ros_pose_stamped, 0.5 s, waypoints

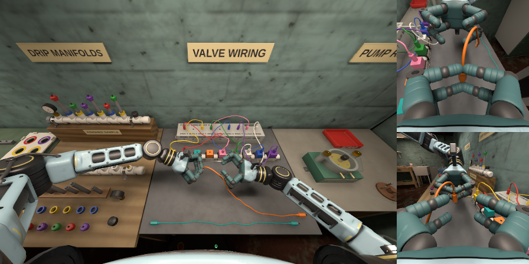R 374 -86 164, 21 98 0, 98 -21 0, 39, tips 19 -28 112, 19 28 112, -19 27 112, -19 -28 112. L 363 -20 137, -16 -86 -49, -98 18 1, 0, tips 18 7 107, 19 -7 107, -19 -4 107, -19 4 107. Base. Head 0 49. Camera 131 0 649, 66 0 -75, 0 -100 0
right_pose: {position: {x: 0.3739, y: -0.0860, z: 0.1637}, orientation: {x: -0.550, y: -0.443, z: -0.550, w: 0.445}}
right_gripper: {position: 0.0391}
right_thumb: {thumb_x: 0.0186, thumb_y: -0.0276, thumb_z: 0.1119}
right_index: {index_x: 0.0186, index_y: 0.0277, index_z: 0.1121}
right_middle: {middle_x: -0.0186, middle_y: 0.0274, middle_z: 0.1121}
right_ring: {ring_x: -0.0186, ring_y: -0.0277, ring_z: 0.1120}
left_pose: {position: {x: 0.3633, y: -0.0200, z: 0.1367}, orientation: {x: 0.554, y: -0.662, z: 0.322, w: 0.390}}
left_gripper: {position: 0.0000}
left_thumb: {thumb_x: 0.0185, thumb_y: 0.0065, thumb_z: 0.1068}
left_index: {index_x: 0.0186, index_y: -0.0070, index_z: 0.1070}
left_middle: {middle_x: -0.0186, middle_y: -0.0045, middle_z: 0.1072}
left_ring: {ring_x: -0.0186, ring_y: 0.0042, ring_z: 0.1073}
base: {forward: 0.0000, left: 0.0000, turn_left: 0.000}
head: {pan: -0.001, tilt: 0.850}

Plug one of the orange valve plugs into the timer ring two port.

right_pose: {position: {x: 0.3740, y: -0.0807, z: 0.1632}, orientation: {x: -0.551, y: -0.444, z: -0.549, w: 0.445}}
right_gripper: {position: 0.0392}
right_thumb: {thumb_x: 0.0186, thumb_y: -0.0270, thumb_z: 0.1118}
right_index: {index_x: 0.0186, index_y: 0.0273, index_z: 0.1116}
right_middle: {middle_x: -0.0186, middle_y: 0.0275, middle_z: 0.1122}
right_ring: {ring_x: -0.0186, ring_y: -0.0278, ring_z: 0.1121}
left_pose: {position: {x: 0.3702, y: -0.0282, z: 0.1446}, orientation: {x: 0.542, y: -0.652, z: 0.339, w: 0.408}}
left_thumb: {thumb_x: 0.0185, thumb_y: -0.0045, thumb_z: 0.0978}
left_index: {index_x: 0.0186, index_y: 0.0090, index_z: 0.0920}
left_middle: {middle_x: -0.0186, middle_y: 0.0125, middle_z: 0.0913}
left_ring: {ring_x: -0.0186, ring_y: -0.0127, ring_z: 0.0913}
base: {forward: 0.0000, left: -0.0001, turn_left: 0.000}
